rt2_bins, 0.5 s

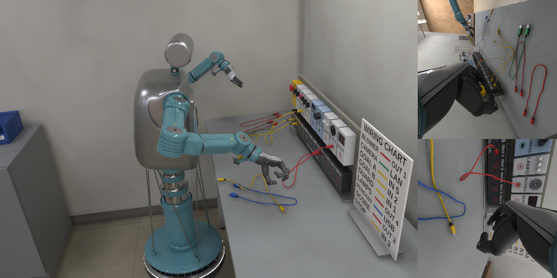R 443 -513 112, 24 -62 -74, 94 35 0, 12, tips 18 28 106, 17 66 107, 7 43 74. L 438 349 228, 68 1 -74, -1 100 0, 12, tips 17 -28 106, 17 -66 108, 6 -44 74. Base. Camera 142 -1714 921, 3 90 -44, 99 -8 -9

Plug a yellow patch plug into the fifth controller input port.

0 128 114 85 128 129 103 224 128 128 128 128 128 128 128 128 128 128 128 128 128 128 128 223 128 128 128 128 128 128 128 128 128 128 128 128
